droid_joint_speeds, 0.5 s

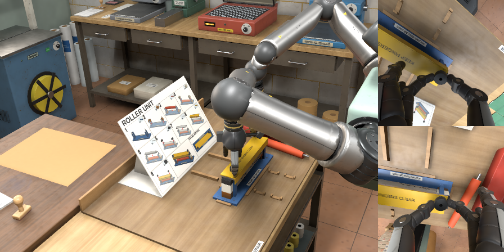R joints 130 22 -128 109 -58 28 -113, 507 -126 998, 0 0 -100, 26 -97 -1, 21, tips 0 -21 144, 23 79 145, 0 18 147, -23 79 145. L joints 123 29 -115 116 -71 23 114, 469 127 997, 0 0 -100, -49 87 0, 21, tips 0 20 144, 23 -77 145, 0 -19 146, -23 -82 144. Torso joints 700. Base. Camera -54 1201 1825, 47 -73 -49, -86 -51 -5

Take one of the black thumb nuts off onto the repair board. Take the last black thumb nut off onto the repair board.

[-0.10, 0.08, 0.06, -0.32, -0.24, 0.04, 0.95, 0.95, 0.000, 0.000, 0.000, 0.000, 0.000, 0.000, 0.000, 0.000, 0.000, 0.000, 0.000, 0.000, 0.22, 0.22, -0.23, 0.07, 0.04, 0.08, -1.34, 0.95, 0.000, 0.000, 0.000, 0.000, 0.000, 0.000, 0.000, 0.000, 0.000, 0.000, 0.000, 0.000, 0.001, 0.000, 0.000, 0.000]
